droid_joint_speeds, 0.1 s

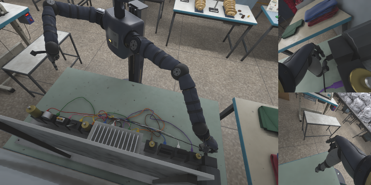R joints 110 22 -117 94 -91 103 -15, 544 -179 142, 16 -1 -99, -10 -99 0, 72, tips 15 -13 123, 15 105 124, 6 44 74, -10 40 66, -21 39 59. L joints 25 97 -80 43 -84 40 -83, 146 939 29, 20 16 -97, 64 -77 0, 5, tips 17 -32 106, 18 -62 108, 7 -43 74, -10 -40 66, -21 -39 60. Torso joints 650. Base. Camera 583 766 862, -41 -40 -82, -75 66 5

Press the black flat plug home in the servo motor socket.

[0.00, 0.00, 0.00, 0.00, 0.00, 0.00, 0.00, 0.26, 0.000, 0.000, 0.000, 0.000, 0.000, 0.000, 0.000, 0.000, 0.000, 0.000, 0.000, 0.000, 0.000, 0.000, 0.000, -0.01, -0.04, -0.02, -0.03, 0.01, -0.02, 0.01, 0.95, 0.000, 0.000, 0.000, 0.000, 0.000, 0.000, 0.000, 0.000, 0.000, 0.000, 0.000, 0.000, 0.000, 0.000, 0.000, 0.000, 0.000, 0.000, 0.00]
